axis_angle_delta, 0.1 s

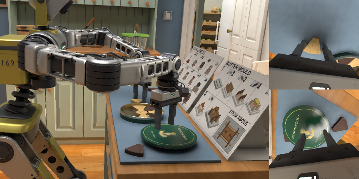R 478 -225 91, 0 0 -100, -77 -64 0, 60. L 444 246 34, 0 0 -100, 50 -86 0, 60. Base. Camera 274 -1185 471, 10 96 -26, 100 -9 5

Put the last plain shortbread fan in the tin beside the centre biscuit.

left position: 0.0 0.0 -0.3
base: 0.0 0.0 0.0
